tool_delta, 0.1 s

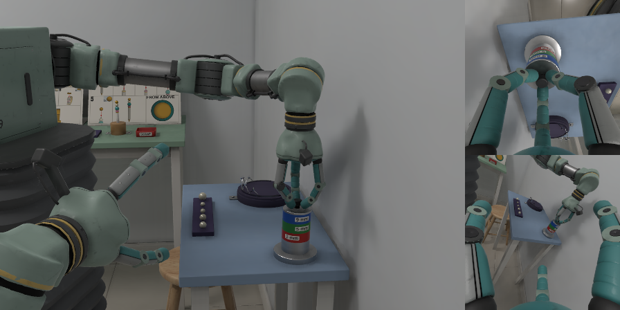R -134 237 620, 28 7 96, 96 1 -28, 142, tips 0 -82 147, 71 41 147, -71 41 147. L 130 358 940, 0 100 1, -87 0 -50, 15, tips 0 14 147, 14 -8 146, -14 -8 147. Base. Camera 1279, 0 27 96, 100 0 0

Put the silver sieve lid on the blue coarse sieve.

R500500500 L500500501500500500505t500503499i503498499m498499499 B500500500
